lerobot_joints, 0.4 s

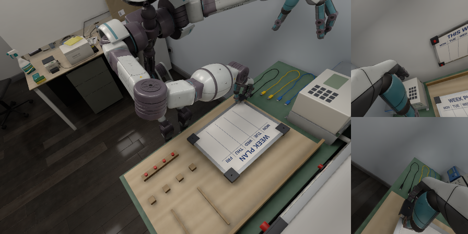R joints 116 12 -107 104 87 -44 2, 534 233 79, -1 -13 -99, -1 99 -13, 45, tips 21 25 153, 30 90 155, 5 90 155. L joints 126 49 -66 104 70 -105 62, 720 245 520, 0 0 -100, -97 -26 0, 119, tips 22 14 152, 30 -130 154, 6 -130 154. Torso joints 470. Base. Camera 1022 -424 891, -59 27 -76, 59 79 -18
{"right_j1.pos": 116.1, "right_j2.pos": 11.9, "right_j3.pos": -106.8, "right_j4.pos": 104.2, "right_j5.pos": 87.1, "right_j6.pos": -44.3, "right_j7.pos": 2.3, "right_grip.pos": 38, "right_thumb_x.pos": 21.5, "right_thumb_y.pos": 25.1, "right_thumb_z.pos": 152.9, "right_index_x.pos": 29.9, "right_index_y.pos": 90.3, "right_index_z.pos": 154.7, "right_middle_x.pos": 5.4, "right_middle_y.pos": 90.2, "right_middle_z.pos": 154.7, "left_j1.pos": 125.8, "left_j2.pos": 49.2, "left_j3.pos": -66.0, "left_j4.pos": 104.4, "left_j5.pos": 70.1, "left_j6.pos": -105.3, "left_j7.pos": 61.7, "left_grip.pos": 100, "left_thumb_x.pos": 21.5, "left_thumb_y.pos": 13.6, "left_thumb_z.pos": 151.9, "left_index_x.pos": 29.9, "left_index_y.pos": -129.6, "left_index_z.pos": 153.6, "left_middle_x.pos": 5.8, "left_middle_y.pos": -130.1, "left_middle_z.pos": 154.5, "t1.pos": 470.0, "forward.pos": 0.0, "left.pos": 0.0, "turn_left.pos": 0.0}

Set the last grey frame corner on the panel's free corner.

{"right_j1.pos": 115.8, "right_j2.pos": 12.0, "right_j3.pos": -106.9, "right_j4.pos": 104.2, "right_j5.pos": 86.6, "right_j6.pos": -43.9, "right_j7.pos": 2.3, "right_grip.pos": 25, "right_thumb_x.pos": 22.1, "right_thumb_y.pos": 39.0, "right_thumb_z.pos": 150.5, "right_index_x.pos": 29.8, "right_index_y.pos": 82.5, "right_index_z.pos": 153.7, "right_middle_x.pos": 5.6, "right_middle_y.pos": 84.2, "right_middle_z.pos": 153.3, "left_j1.pos": 125.7, "left_j2.pos": 49.2, "left_j3.pos": -66.0, "left_j4.pos": 104.4, "left_j5.pos": 70.1, "left_j6.pos": -105.3, "left_j7.pos": 61.7, "left_grip.pos": 100, "left_thumb_x.pos": 21.5, "left_thumb_y.pos": 13.6, "left_thumb_z.pos": 151.9, "left_index_x.pos": 29.9, "left_index_y.pos": -129.6, "left_index_z.pos": 153.6, "left_middle_x.pos": 5.8, "left_middle_y.pos": -130.1, "left_middle_z.pos": 154.5, "t1.pos": 470.2, "forward.pos": 0.0, "left.pos": 0.0, "turn_left.pos": 0.0}
